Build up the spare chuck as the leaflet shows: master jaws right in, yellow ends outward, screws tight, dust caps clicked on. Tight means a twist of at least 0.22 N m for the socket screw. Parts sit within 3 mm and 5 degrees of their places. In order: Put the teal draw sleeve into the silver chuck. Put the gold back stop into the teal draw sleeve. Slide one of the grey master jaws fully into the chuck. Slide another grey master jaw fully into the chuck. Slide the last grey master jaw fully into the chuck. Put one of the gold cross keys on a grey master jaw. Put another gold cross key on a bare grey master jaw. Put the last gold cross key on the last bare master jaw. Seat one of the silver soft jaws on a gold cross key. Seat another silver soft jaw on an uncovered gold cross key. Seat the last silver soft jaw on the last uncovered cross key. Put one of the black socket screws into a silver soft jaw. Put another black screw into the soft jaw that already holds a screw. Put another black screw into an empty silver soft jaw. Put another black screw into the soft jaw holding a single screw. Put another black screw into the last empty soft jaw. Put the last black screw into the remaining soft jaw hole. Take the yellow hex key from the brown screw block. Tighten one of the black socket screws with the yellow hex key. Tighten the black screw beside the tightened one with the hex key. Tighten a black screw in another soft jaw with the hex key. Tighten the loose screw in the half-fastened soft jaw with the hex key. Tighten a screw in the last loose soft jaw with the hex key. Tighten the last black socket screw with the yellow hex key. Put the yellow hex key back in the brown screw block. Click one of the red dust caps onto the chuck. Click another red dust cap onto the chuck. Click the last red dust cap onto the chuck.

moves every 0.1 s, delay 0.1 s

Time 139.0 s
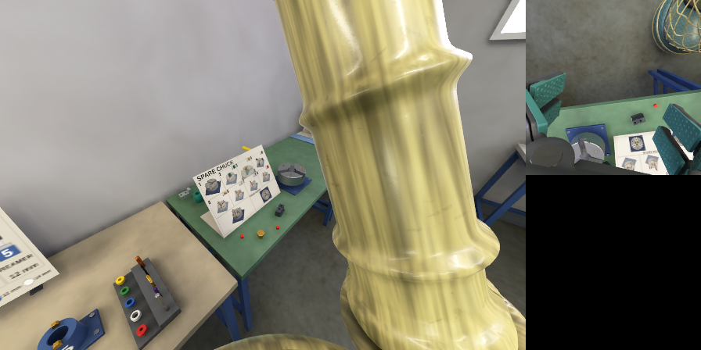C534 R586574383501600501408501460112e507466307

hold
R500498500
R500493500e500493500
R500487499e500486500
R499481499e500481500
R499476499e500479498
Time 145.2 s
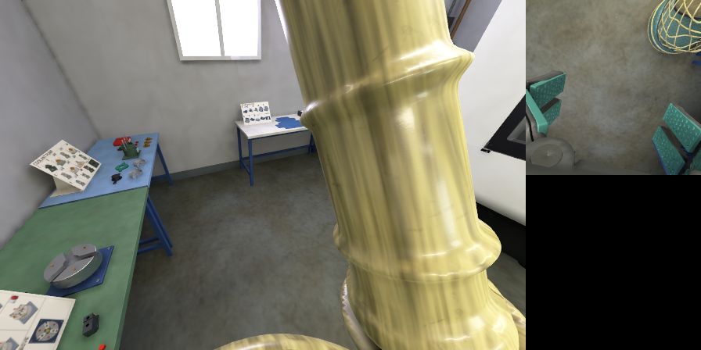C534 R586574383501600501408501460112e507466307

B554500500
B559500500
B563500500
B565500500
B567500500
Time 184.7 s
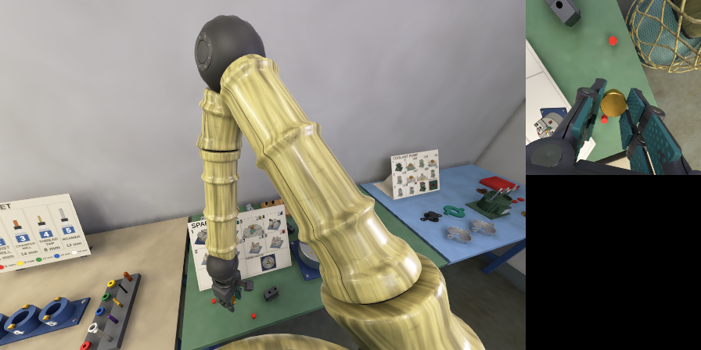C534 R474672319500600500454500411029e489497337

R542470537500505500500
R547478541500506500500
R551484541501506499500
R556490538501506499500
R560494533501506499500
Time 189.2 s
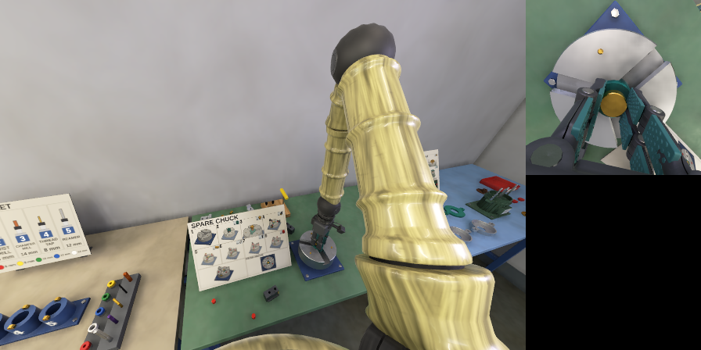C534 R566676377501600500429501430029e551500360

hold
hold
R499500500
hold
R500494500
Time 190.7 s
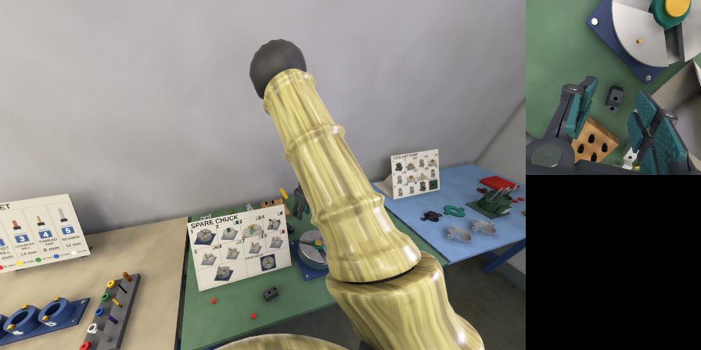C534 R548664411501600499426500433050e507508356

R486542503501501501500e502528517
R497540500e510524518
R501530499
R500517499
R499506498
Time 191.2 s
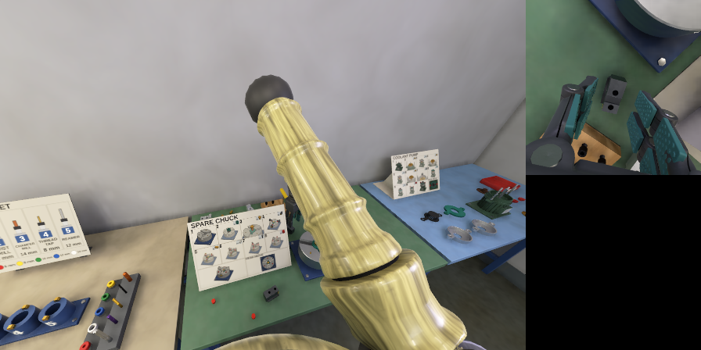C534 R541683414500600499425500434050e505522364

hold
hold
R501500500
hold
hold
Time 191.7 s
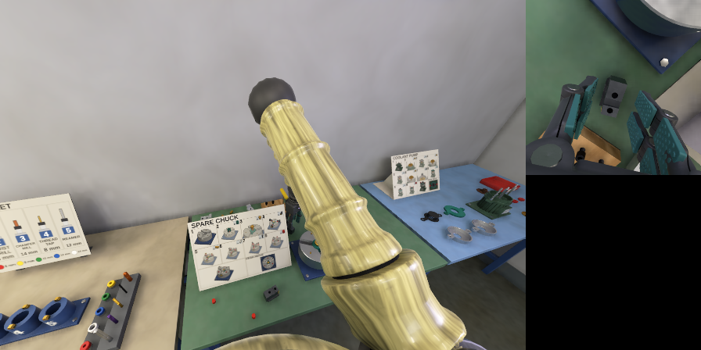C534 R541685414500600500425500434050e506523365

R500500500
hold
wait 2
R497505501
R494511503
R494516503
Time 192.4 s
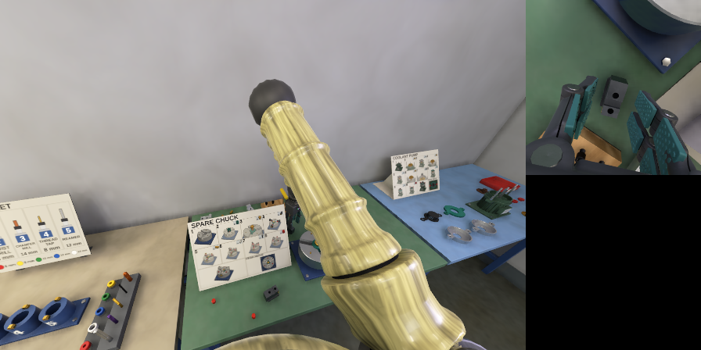C534 R540687415500600500425500434050e506524366

R496518502
R498517501
R499513500e500511505
R500507499
hold
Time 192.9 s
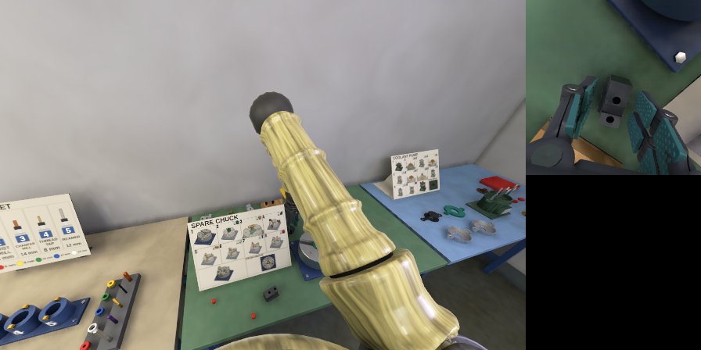C534 R538695416500600500425500434050e506531369

hold
hold
R500500500500500500460
R499500500500500500460
R500499500500500500460
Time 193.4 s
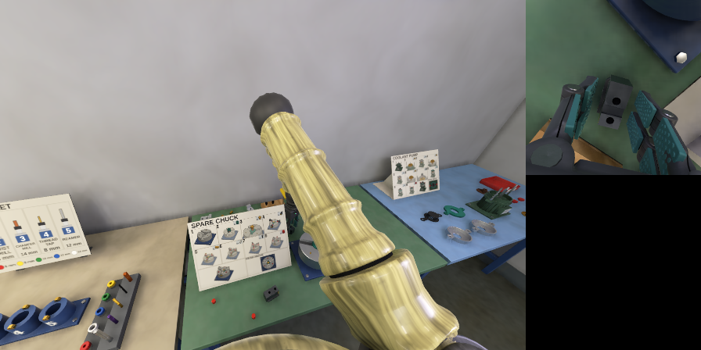C534 R539695416500600500425500434044e506532369

R500499500500500500466
R500500500
hold
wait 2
R500496500
R500488500500501500500
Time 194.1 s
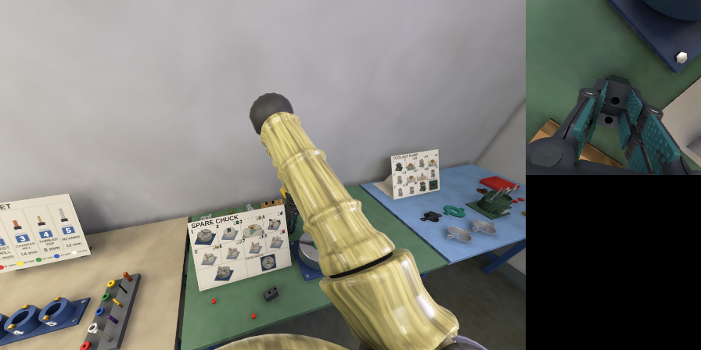C534 R539695416500600500425500434026e506532369

R501478499500504500500
R504463498500511500500
R509451496500519500500e483470478
R522446494500527499500e485471478
R535451490500534499500e493476483
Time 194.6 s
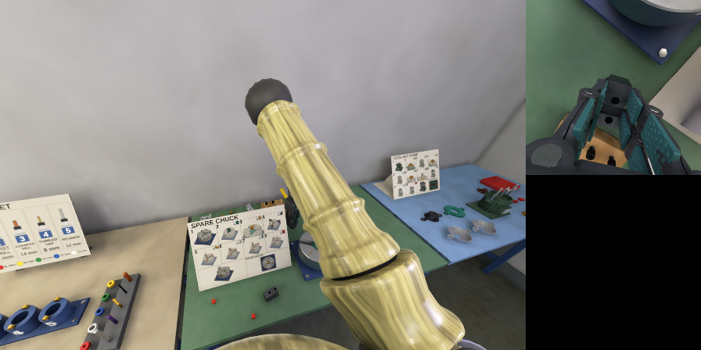C534 R541681415500600500415500447026e503522363

R548465488500538500500e505485493
R557479486500541500500e513494502
R562491484500542500500e520503510
R562498483500541499500e523508514
R560504484500538499500e527513517
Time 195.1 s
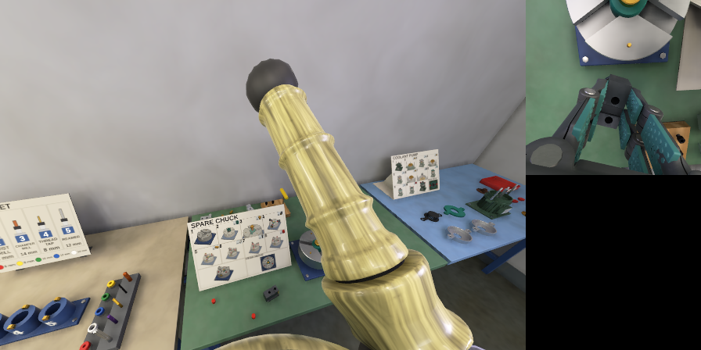C534 R564665409500600501400499507026e507515361

R556510485500535499500e527516518
R538521487500527499500e522522518
R517528491500519499500e513523515
R499522491500512499500e502515508
R490510490500507499500e497505501
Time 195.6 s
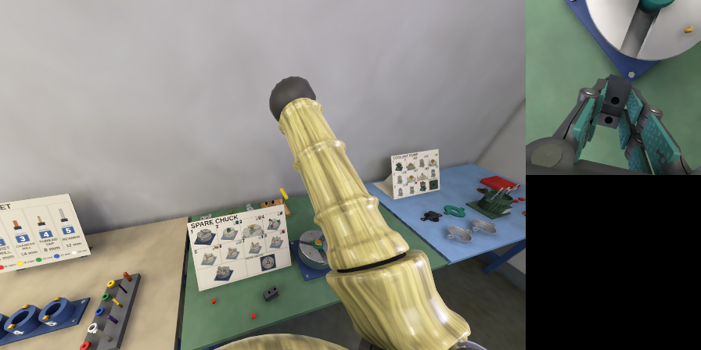C534 R590674401500600501425500567026e519524370

R491501492e496500498
Re498500499
hold
hold
hold
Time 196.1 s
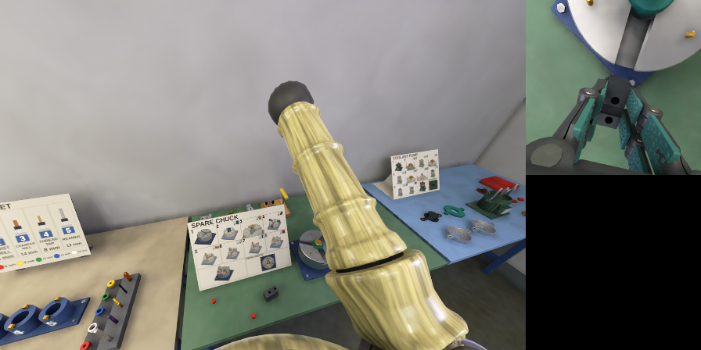C534 R588677399501600501430500571026e519526370

hold
R499497498
R498497499
hold
R499498499
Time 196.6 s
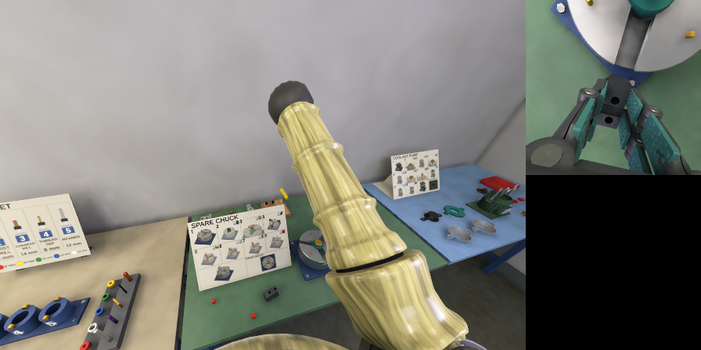C534 R588677399501600501430500571026e518525370

hold
hold
R499498499
R498498498
R497499497501500501500
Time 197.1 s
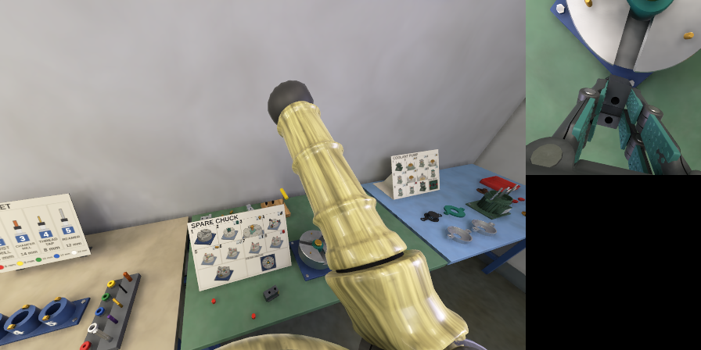C534 R588677398501600501430500571026e518525370

R496499496
R496499495
R495498496
R495498496
R495498496
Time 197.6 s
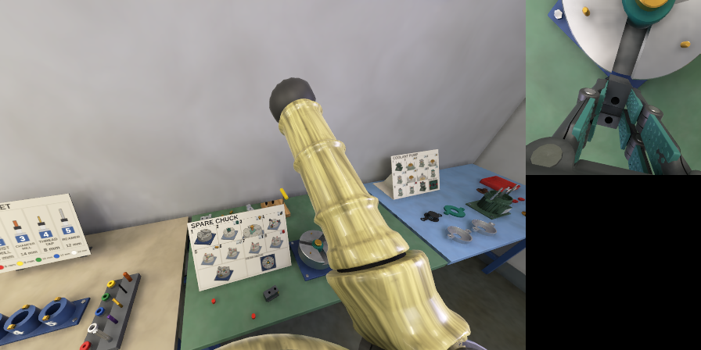C534 R586677397500600501430499571026e519524369

R496498495
R496498495e496499498
R496498495e496499498
R495498495e497498498
R495497495e498497498
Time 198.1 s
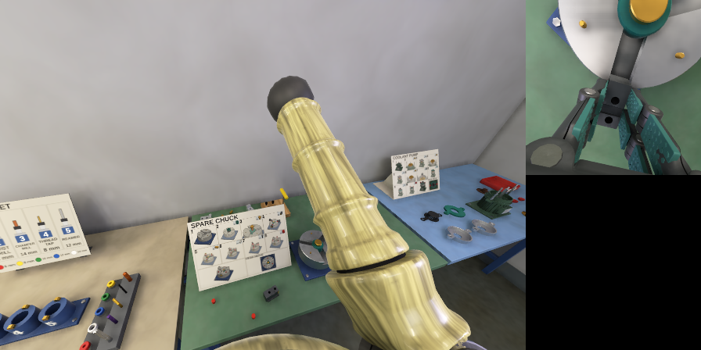C534 R584677395500600502430499571026e518523369

R495497495e498498498
R495497495e497499498
R495497495
R495497495
R495497495
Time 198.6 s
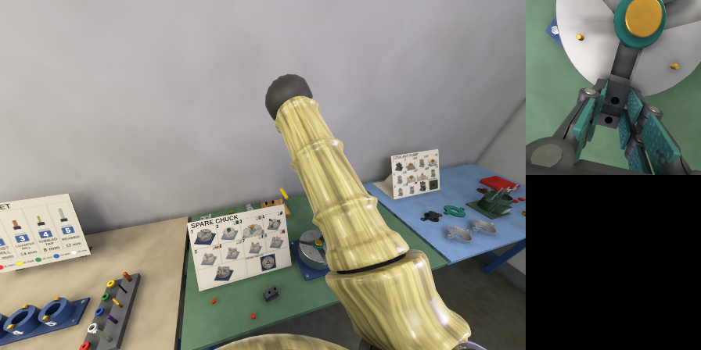C534 R582677392500600502430499571026e517522368

R496497495
R496497495
R495496495
R495496495
R495496495
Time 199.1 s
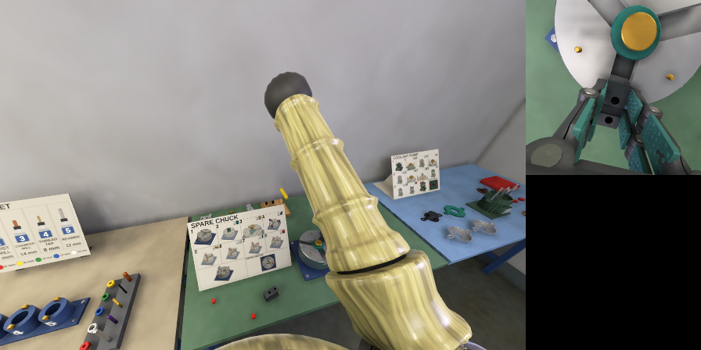C534 R579678390500600501429499571026e516520367

R495496495
R495496495
R495496495
R495496495
R495496495
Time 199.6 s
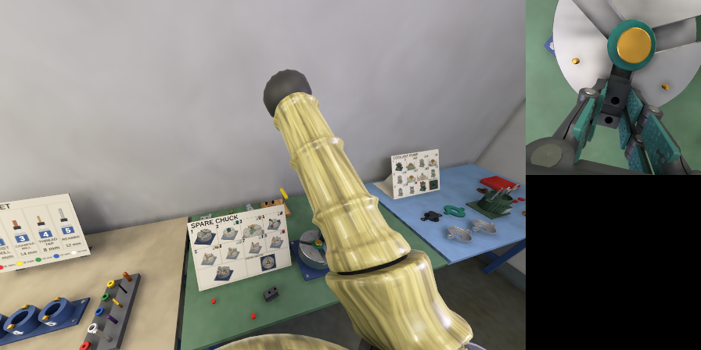C534 R577678388500600501430499571026e515519366

R495496495
R495496495e496501498
R496496496500500500500
hold
hold
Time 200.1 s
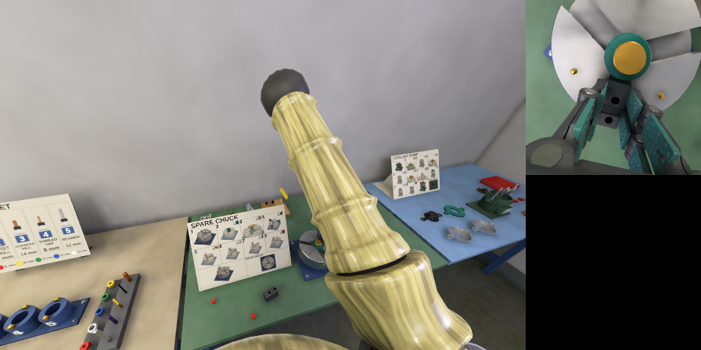C534 R575678386500600501429499571026e514519365

hold
R499499499500500500524
hold
hold
hold
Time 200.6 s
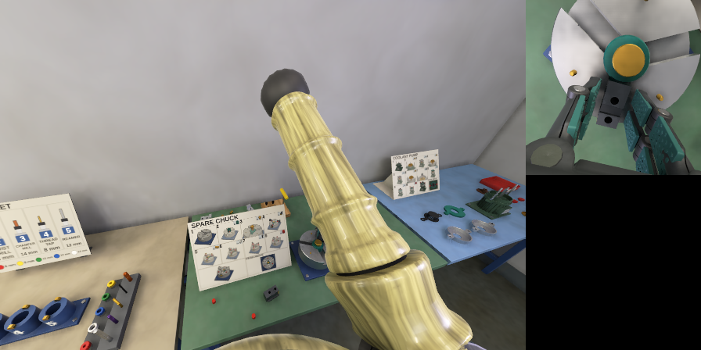C534 R575678386499600501429499571050e514519366

hold
hold
R500494499
R500483499
R500477500
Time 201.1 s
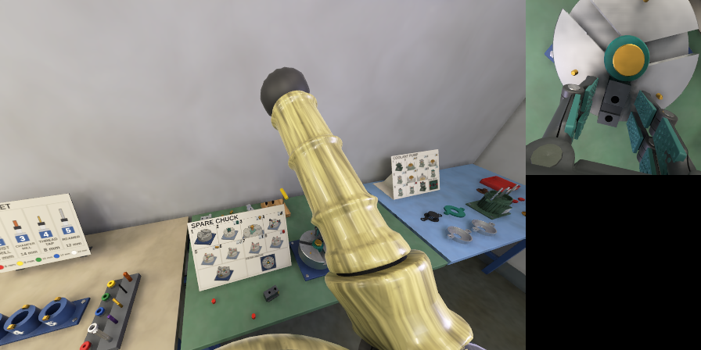C534 R575676386499600501429499571050e514518365

R499477500e489487488
R499483500e490492491
hold
R500499500
hold
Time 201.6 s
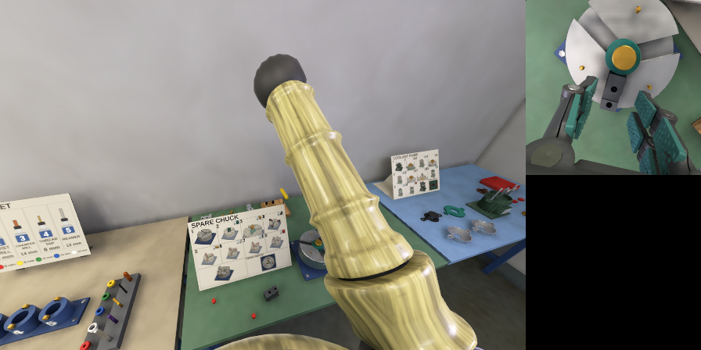C534 R575667386500600501429499571050e510512360

hold
hold
hold
R500500500
hold
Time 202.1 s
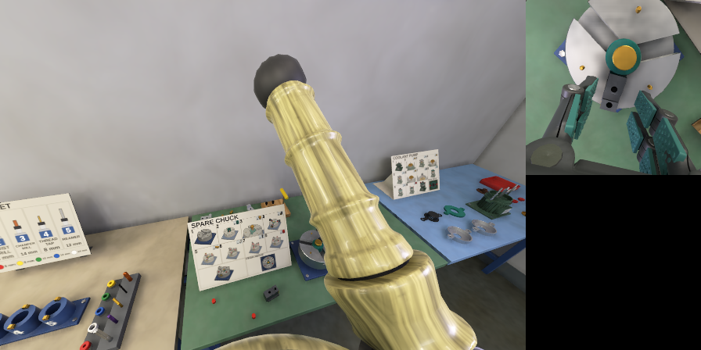C534 R575667386499600501429499571050e510512360

R500500500
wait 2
R500500499e509494500
Re524485499
Re535479498
Re538480497
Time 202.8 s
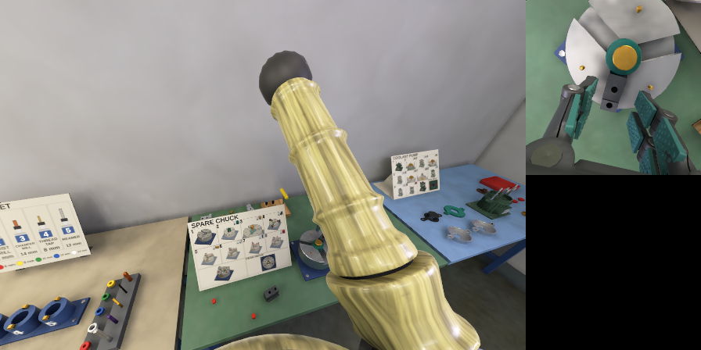C534 R575668386500600501429499571050e515510360

Re537482497
Re535486497
Re533487496
Re526490497
R499499500
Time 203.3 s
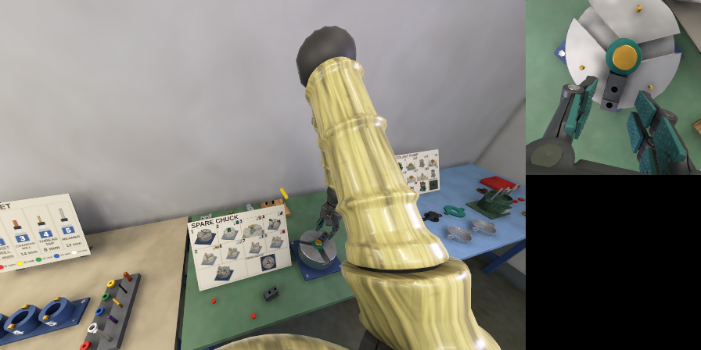C534 R576668386500600501429499571050e535501359

hold
hold
hold
hold
R493499493
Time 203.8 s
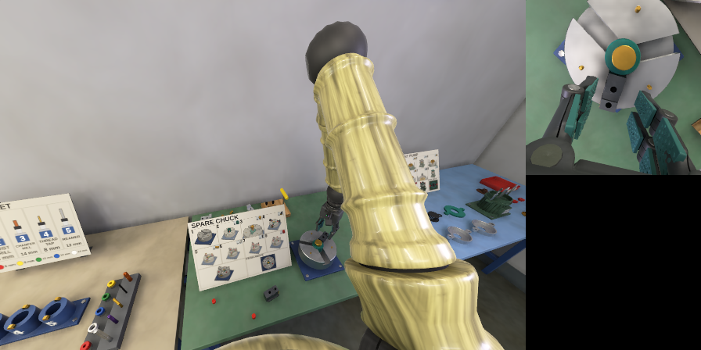C534 R575668386500600501429499571050e537500358

R484498486500501500500
R473496477500502500500
R464494469500503500500
R458494464500505500500
R454495461500506500500
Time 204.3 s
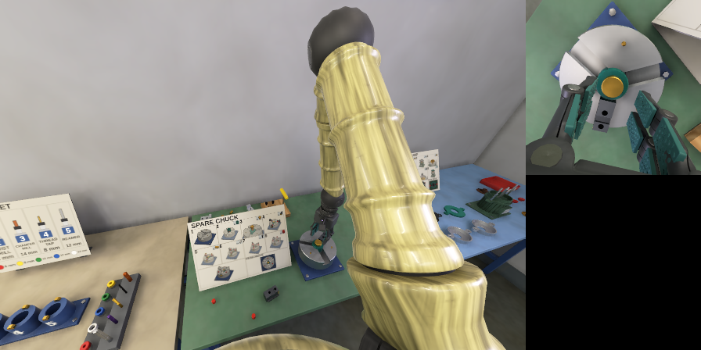C534 R565667377500600501431499573050e537494354

R452496459499506500500
R453497459499506500500
R453499459499506500500e539498499
R453501460499507501500e540508507
R450505469499507501500e523517515
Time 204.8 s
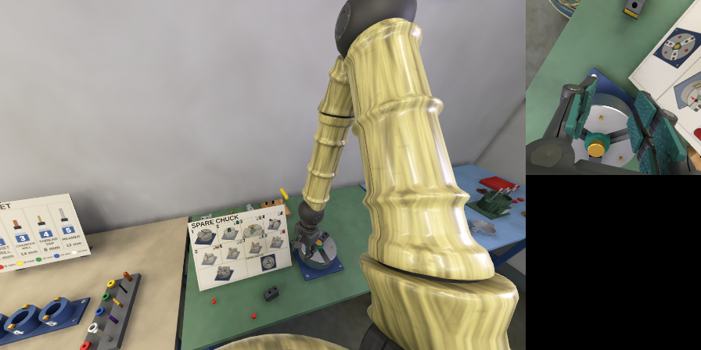C534 R542665358501600501439500580050e550488349

R448510477499506501500e505524521
R449518477499505501500e498536530
R455525474499505501500e498548536
R472531474500504501500e506556538
R489534477e513559534
